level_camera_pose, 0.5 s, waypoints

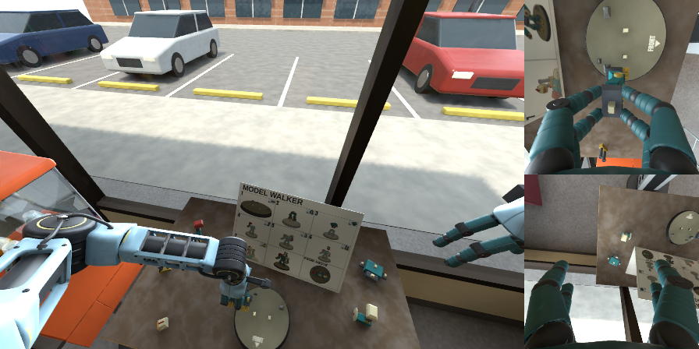R 397 335 161, 0 100 0, -99 0 10, 112, tips 19 -66 131, 19 66 131, -19 66 131, -19 -66 131. L -71 626 197, -2 100 4, -24 4 -97, 21, tips 19 18 130, 19 -19 130, -19 -19 131, -19 18 130. Base. Head 6 42. Camera 1598, 0 67 74, 100 0 0
R599584290500600500401500510112t500500500i500500500m500500500r500500500 L482656299498600504476504403021t500500500i500500500m500500500r500500500 B500500500 E500500

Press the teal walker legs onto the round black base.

L499660288499600505479505402006t500489496i500521491m500521491r500481492
